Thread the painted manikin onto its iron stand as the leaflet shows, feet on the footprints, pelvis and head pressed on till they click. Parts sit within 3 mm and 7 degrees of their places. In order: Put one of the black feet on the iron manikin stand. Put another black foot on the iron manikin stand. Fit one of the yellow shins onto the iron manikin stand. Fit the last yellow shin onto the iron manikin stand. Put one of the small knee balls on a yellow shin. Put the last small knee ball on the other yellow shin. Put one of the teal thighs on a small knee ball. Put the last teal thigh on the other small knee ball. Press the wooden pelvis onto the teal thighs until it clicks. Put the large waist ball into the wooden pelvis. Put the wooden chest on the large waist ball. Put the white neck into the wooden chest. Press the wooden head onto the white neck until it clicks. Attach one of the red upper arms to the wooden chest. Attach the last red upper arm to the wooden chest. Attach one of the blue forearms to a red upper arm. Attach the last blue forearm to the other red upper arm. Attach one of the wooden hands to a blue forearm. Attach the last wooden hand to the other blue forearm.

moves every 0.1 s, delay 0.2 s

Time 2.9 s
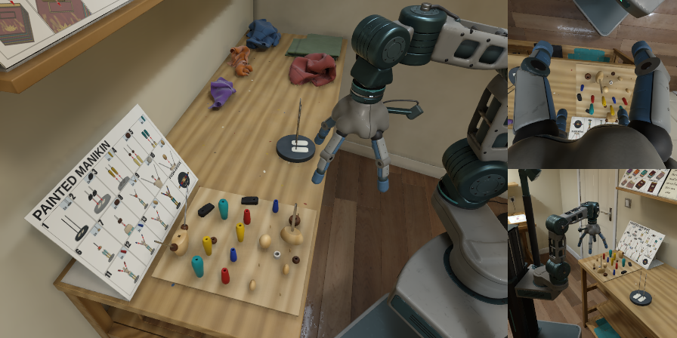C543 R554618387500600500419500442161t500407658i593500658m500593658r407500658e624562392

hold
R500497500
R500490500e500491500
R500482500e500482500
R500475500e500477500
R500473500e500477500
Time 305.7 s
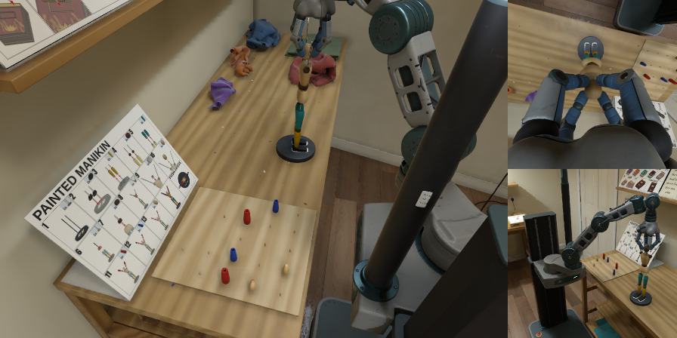C543 R540596480497600497425496434026t500480656i522500657m500525657r478500657e578561428

R500501500t500508496i485501493m500485493r514501494
R499502500t500507497i487501494m500487494r511501495
R499502500t500506497i489501495m500488495r510501496
R498502499t500506498m500489496r509501497
Rt500505498i490501496m500490496r508501497
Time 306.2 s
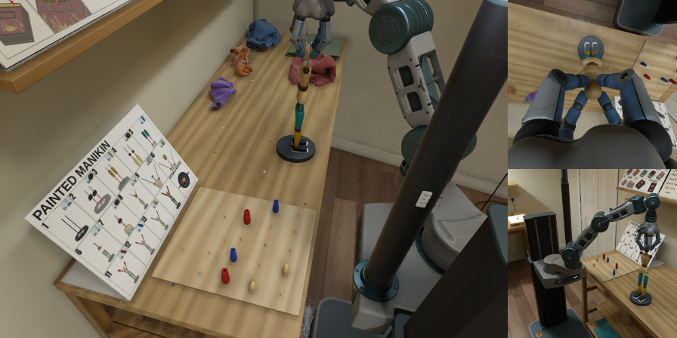C543 R539596481497600497425496434027t500479657i522500657m500525657r477500657e578561428

R499501500i491501496m500491496
Rt500505498
Ri492501496r508501497
Rr507501497
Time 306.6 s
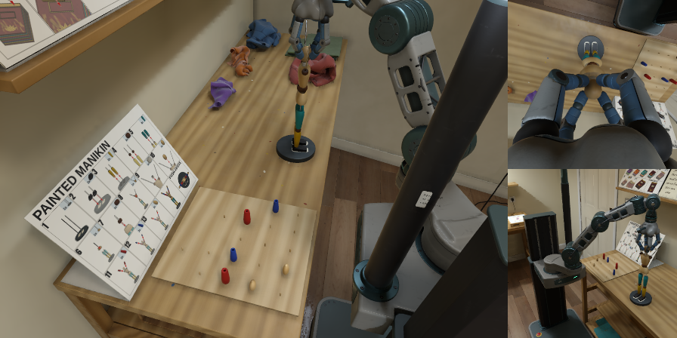C543 R539597480497600497425496434027t500479657i523500657m500525657r477500657e578561428

Rt500504498i492501497m500492497r507501497
hold
Ri492501497r507501497
R501499499i492501497r507501497
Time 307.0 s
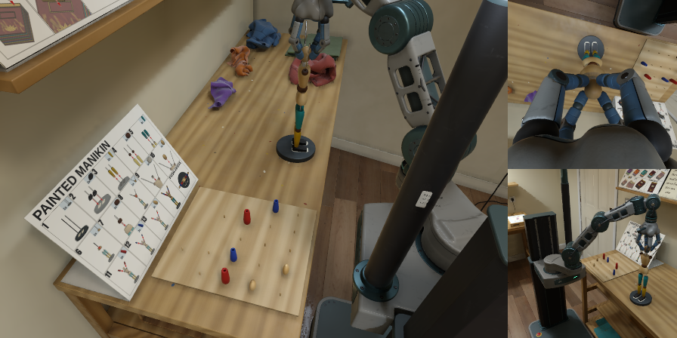C543 R539597480497600497425496434027t500479657i523500657m500525657r477500657e578561428

R500499499501500500500r507501497
R500499499i492501497r507501497
R501500499501500500500
R501500499
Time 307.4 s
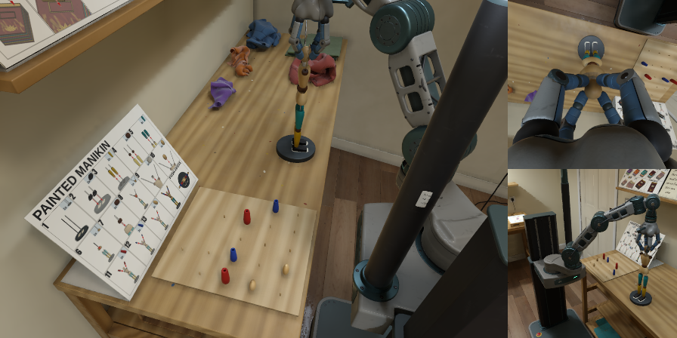C543 R539597480497600498425497434027t500479657i523500657m500525657r477500657e578561427

hold
R500499499501500501500
hold
hold
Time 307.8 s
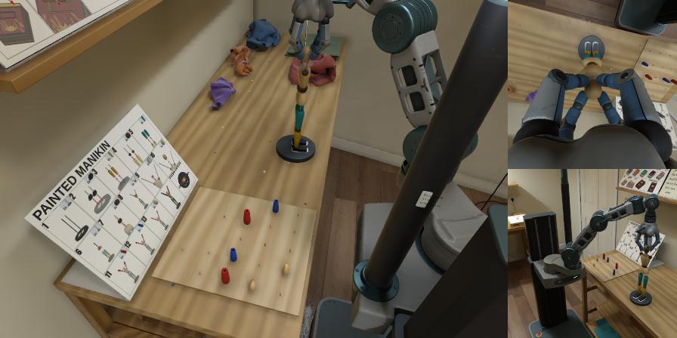C543 R539597480497600499425497434027t500479657i523500658m500525657r477500657e579560426

hold
hold
hold
hold
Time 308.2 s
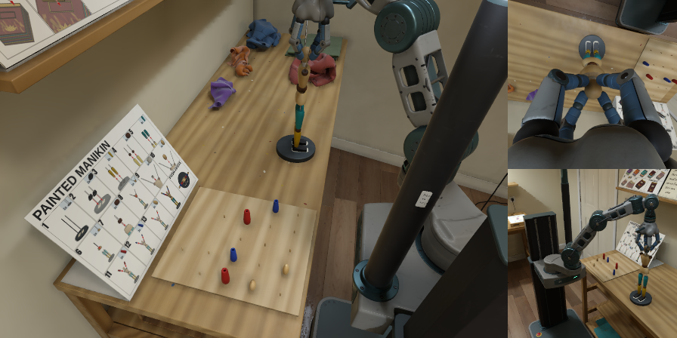C543 R539597480497600500425497434027t500479657i523500658m500525657r477500657e580560426

R499500500
R500501500500500499500
R500501499
R500502499
R500502500
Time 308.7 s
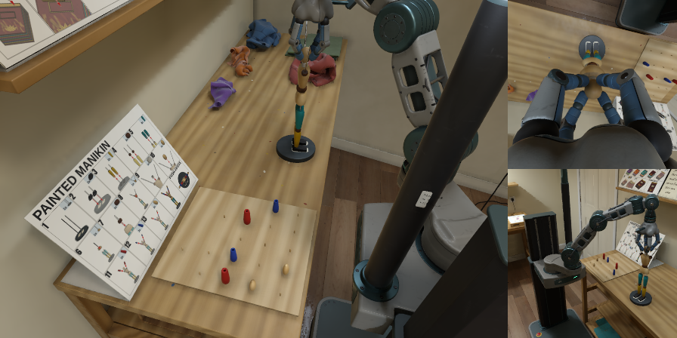C543 R539598480497600500425498434027t500479657i523500658m500525657r477500657e579560426

R501503500
R501503500
R500502499
R500502499
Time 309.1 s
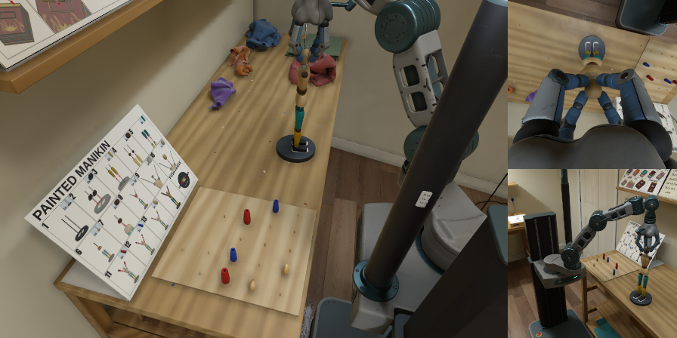C543 R539599480498600500425498434027t500479657i523500658m500525657r477500657e580559426

R500503500
R501504500
R500504500
R500503500
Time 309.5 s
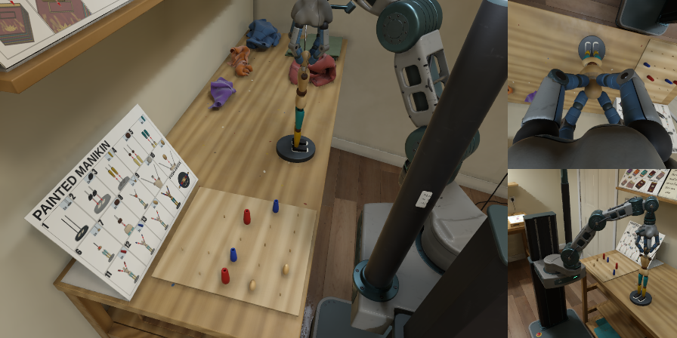C543 R539601480497600500425498434027t500479657i523500658m500525657r477500657e580559425

hold
hold
R500499500
hold
hold
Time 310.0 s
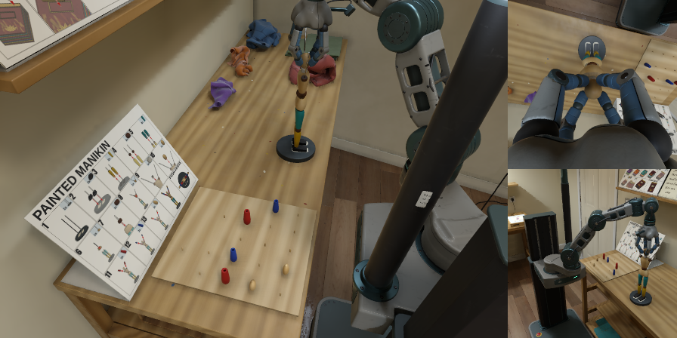C543 R539602480497600500425498434027t500479657i523500658m500525657r477500657e581559425

hold
R500500500
R500501500
hold
R501501500
hold
R500501500
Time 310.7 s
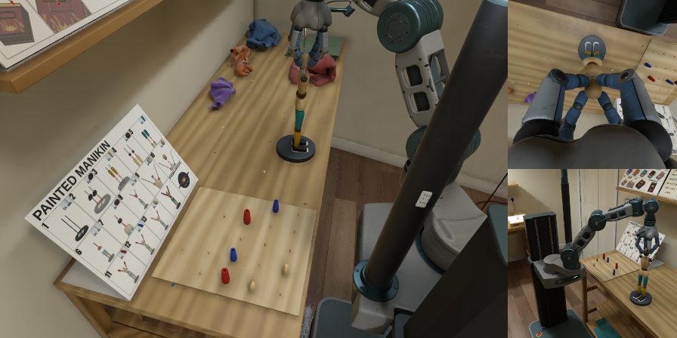C543 R539602480497600500425498434027t500479657i523500658m500525657r477500657e581559425

hold
R500501499
hold
hold
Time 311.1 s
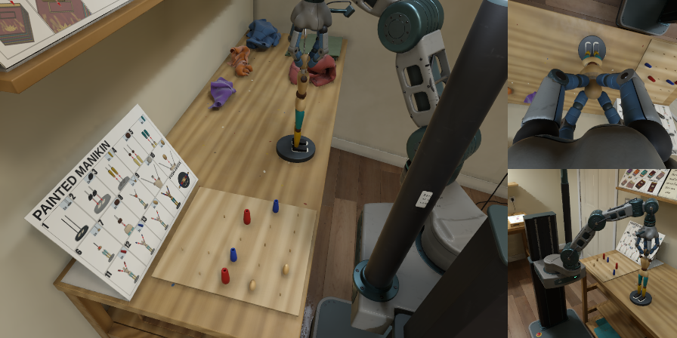C543 R538603480497600500425498434027t500479657i523500657m500525657r477500657e581559425

hold
R500502500
hold
R501502500
R501502500
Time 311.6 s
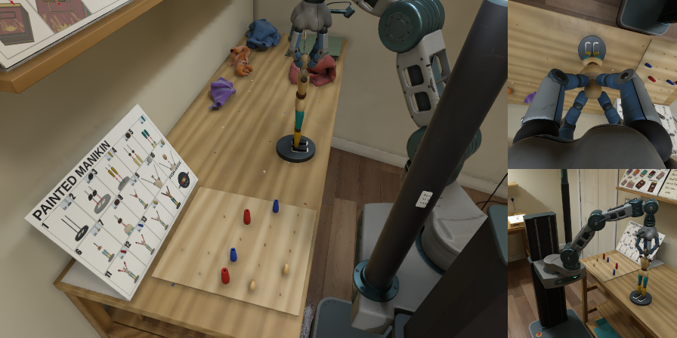C543 R539603480497600500425498434027t500479657i523500657m500525657r477500657e581559425

hold
R500502500
hold
hold
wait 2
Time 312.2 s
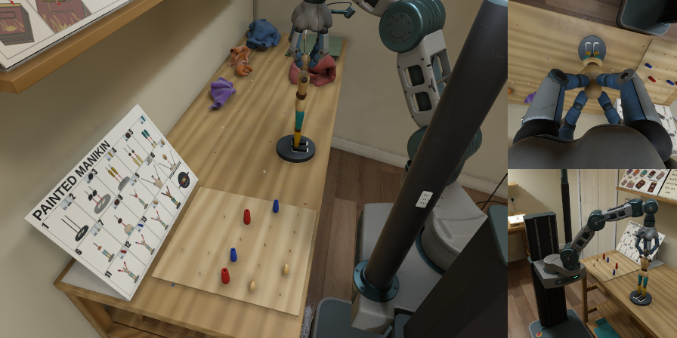C543 R539603480497600500425498434027t500479657i523500657m500525657r477500657e582559425

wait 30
Rt500504499i493501497r508501497
hold
hold
hold
hold
hold
hold
hold
hold
hold
hold
hold
hold
R500501500
R500500500
R500499499
R501498499
R500497499
R500497500
hold
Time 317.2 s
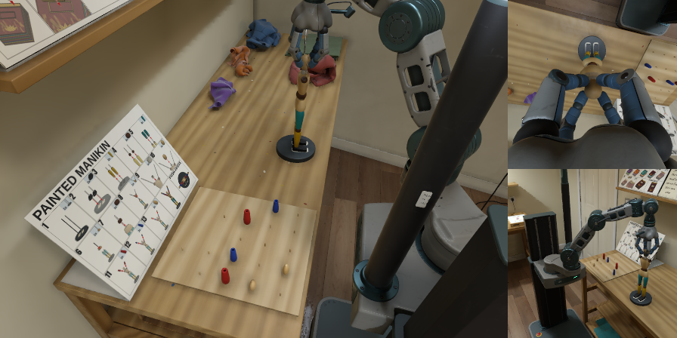C543 R539603480498600500425498434028t500479657i523500657m500525657r477500657e581559425

hold
hold
R500498500
R500497500
R501496500
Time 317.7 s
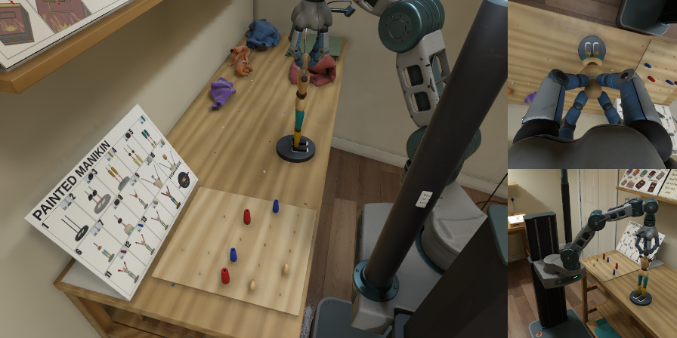C543 R539602480497600500425498434028t500479657i523500657m500525657r477500657e581559425

R501495499
R500495499
R499495500
R499496501
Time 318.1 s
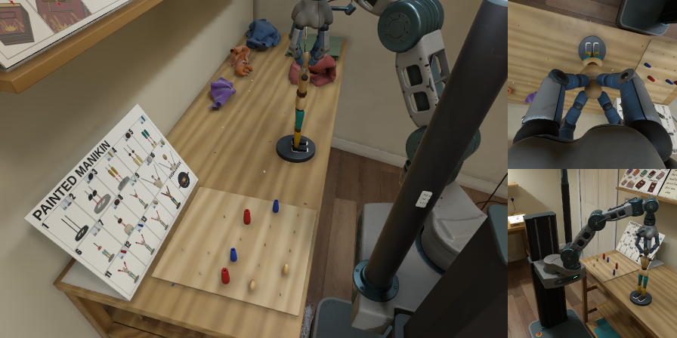C543 R539601480497600500425498434028t500479657i523500657m500525657r477500657e581559425

R500497501
hold
hold
hold
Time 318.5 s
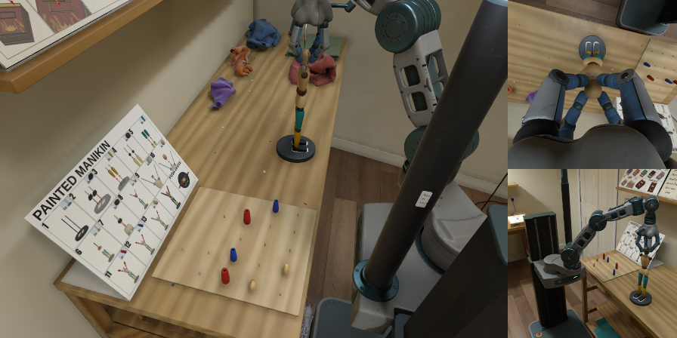C543 R539599480497600500425498434028t500479657i523500657m500525657r477500657e580559426

R500501500
R500502500
R500502500i494501498r508501496
R501502500
R500503500
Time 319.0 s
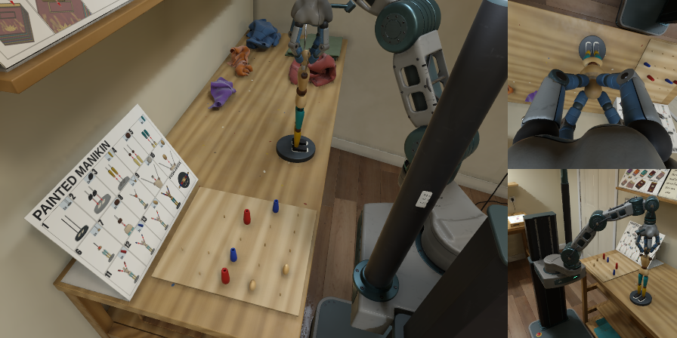C543 R539600480498600500425498434028t500479657i523500657m500525657r477500657e580559426

R500503500
R500503500
R500503500
hold
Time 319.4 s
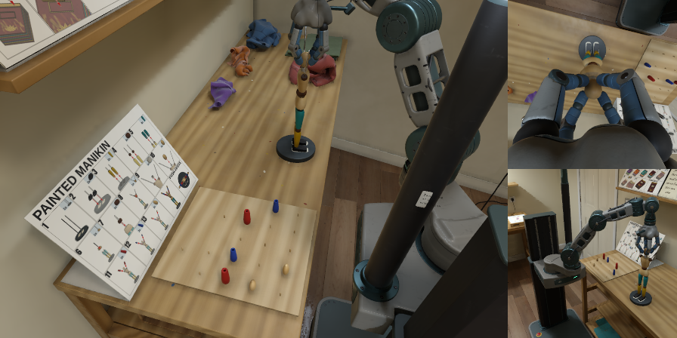C543 R539601480498600500425498434028t500479657i523500658m500525657r477500657e580559425

hold
R500499500
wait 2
R501499499
hold
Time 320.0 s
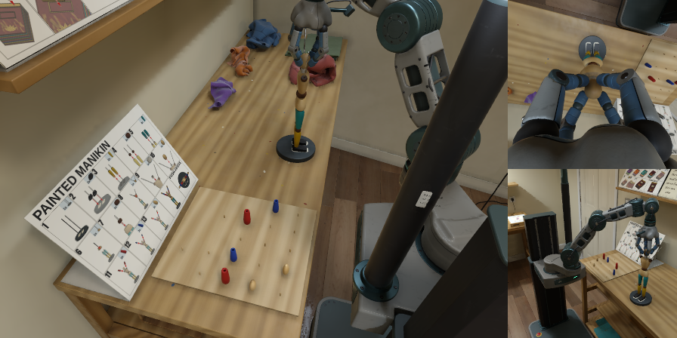C543 R539602481498600500425498434028t500479657i523500658m500525657r477500657e581559425

hold
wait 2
R501501500
R501503500e501505502
hold
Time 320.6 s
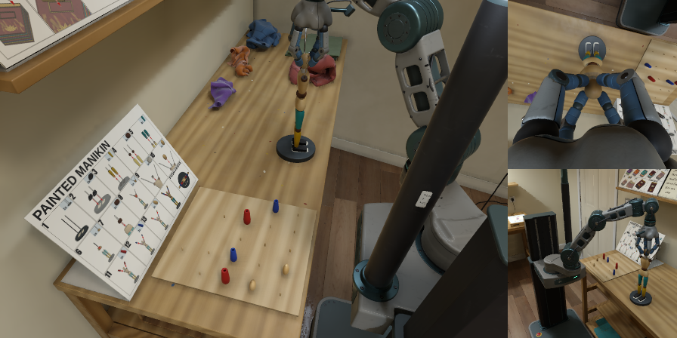C543 R539602480498600500425498434028t500479657i523500658m500525657r477500657e581559425

R500501500
hold
hold
hold
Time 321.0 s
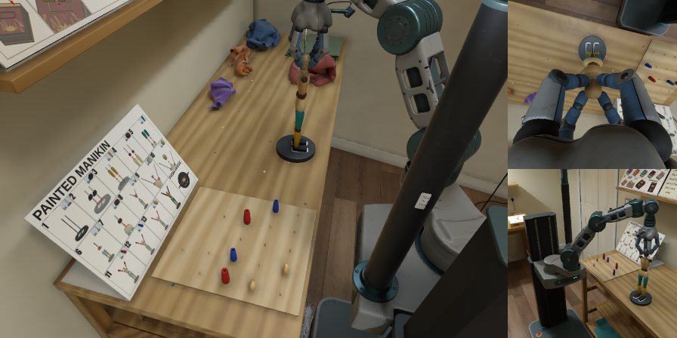C543 R539603480497600500425498434027t500479657i523500658m500525657r477500657e581560426

R500501499t500505497i493501497r507501497
R500502499
hold
hold
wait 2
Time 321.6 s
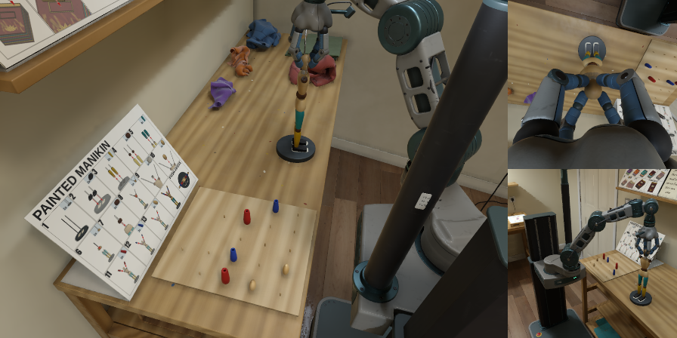C543 R539603480497600500425498434027t500479656i523500657m500525657r477500657e581560425

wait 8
R500500500
R500499500
hold
R500498501
R501497501
hold
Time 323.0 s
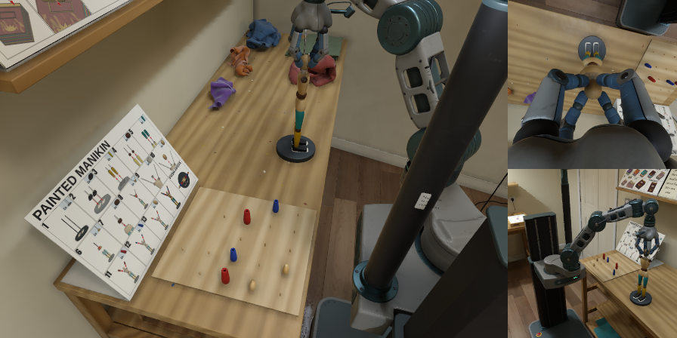C543 R539603480497600500425498434027t500479656i523500658m500525657r477500657e581560425

hold
R501498500t500504499i494501498r507501498
R500497500i494501498r506501498
R500496500t500503499i495501498r506501498
R500495500i495501498m500493497r506501498
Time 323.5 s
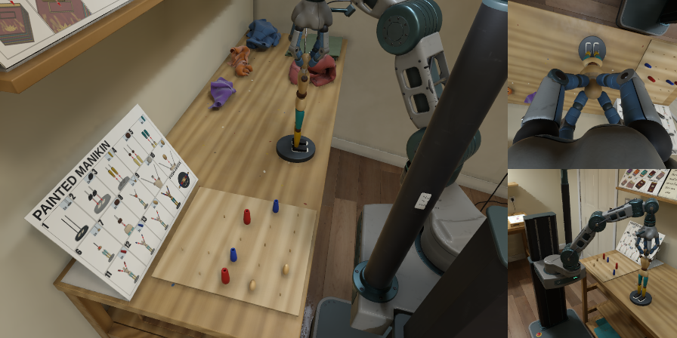C543 R539602480497600500425498434028t500479657i523500658m500525657r477500657e581560426

R500494499i495501498r505501498
R499494498i495501498r505501498
Ri495501498r505501498
R500497500i495501498r505501498
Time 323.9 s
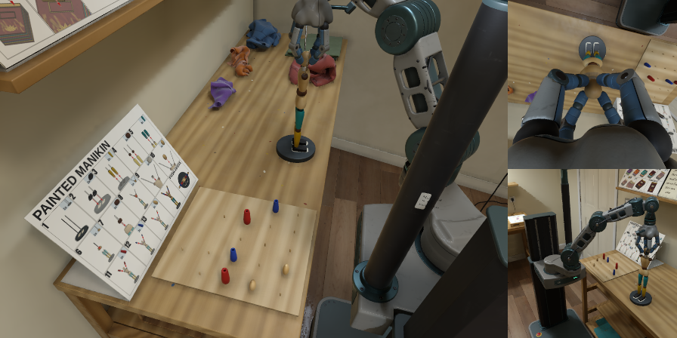C543 R539600480497600500425498434028t500479657i523500658m500525657r477500657e580561426

Ri495501498r505501498
Ri495501498r505501498
Ri495501498r505501498
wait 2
R501500500
R501501500
R500502500
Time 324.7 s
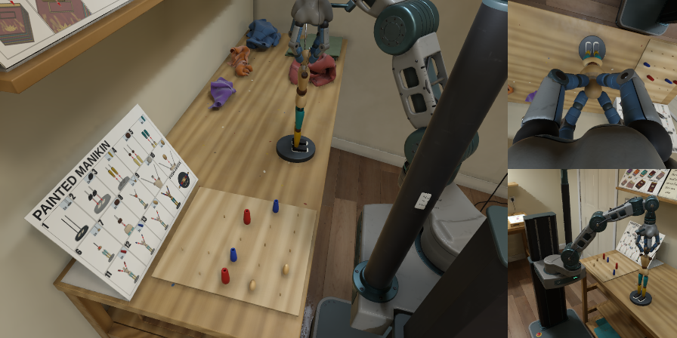C543 R539599480497600500425498434028t500479657i523500658m500525657r477500657e580561426

R500503500
R500503500
R501503500
R501503500
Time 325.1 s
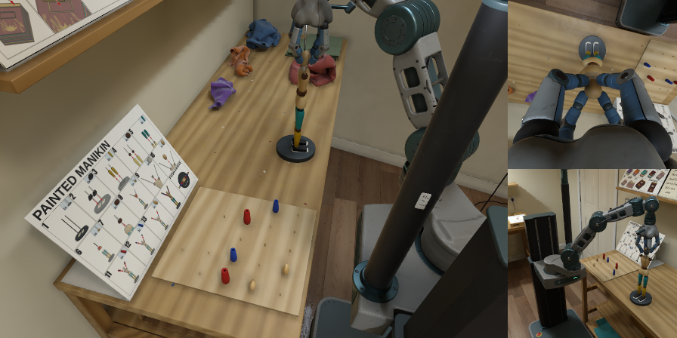C543 R539601480498600500425498434028t500479657i523500658m500525657r477500657e580561426

R500502500
R500501500
hold
hold
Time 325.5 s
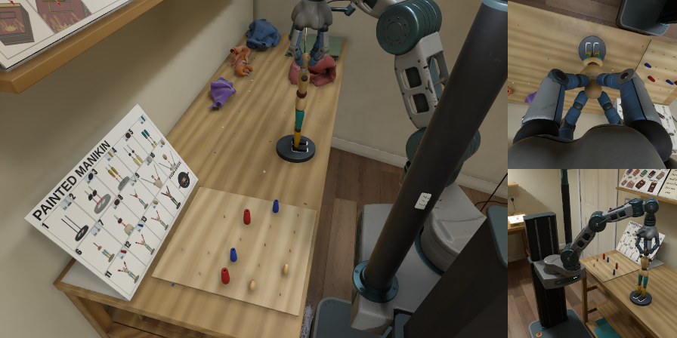C543 R539602480497600500425498434028t500479657i523500658m500525657r477500657e581560426

hold
R500500500
R500501500
R501501499
R501501499
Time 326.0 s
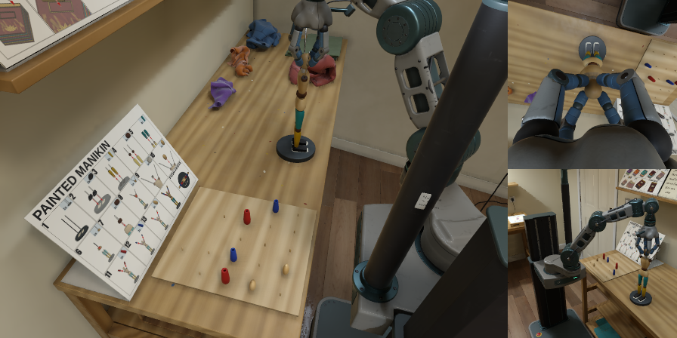C543 R539602480497600500425498434028t500479657i523500658m500525657r477500657e581560426

hold
R500502500
hold
hold
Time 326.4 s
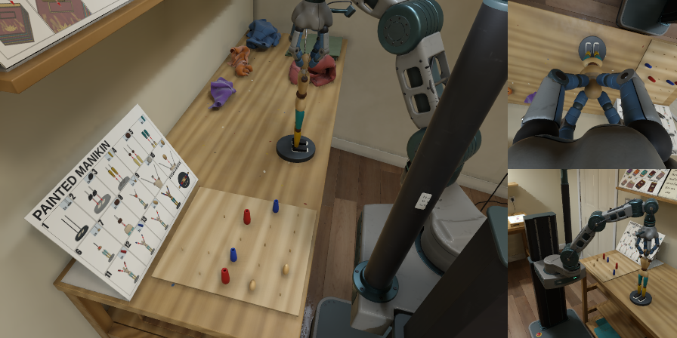C543 R539603480497600500425498434028t500479657i523500658m500525657r477500657e581560425

hold
Rt500501500i498500499m500497499r503500499
Rt500501500i499500500m500501500r499500500
Rt500498500i502500500m500502500r498500500
Rt500496500i504500500m500504500r496500500
Rt500489500i511500500m500509500r490500500
Rt500489500
Rt500492500i507500500m500504500r494500500
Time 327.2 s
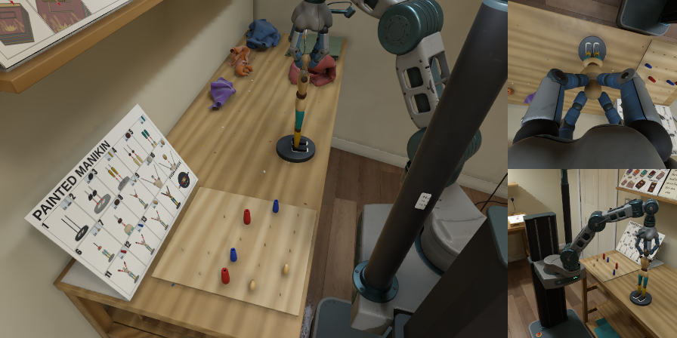C543 R539603480497600500425498434032t500477657i525500658m500528657r474500657e581560425

R500500500t500497500
hold
hold
R499496499
R499492499t500499500i501500500m500501500r499500500
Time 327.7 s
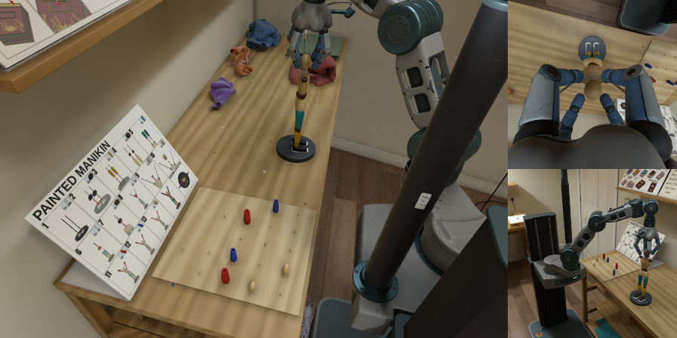C543 R539603480497600500425498434049t500466657i534500658m500534658r466500657e581560425

R498484499500500499500
R498478498500500498500t500498500m500502500r498500500
R498478494500500498500m500501500
R499482489
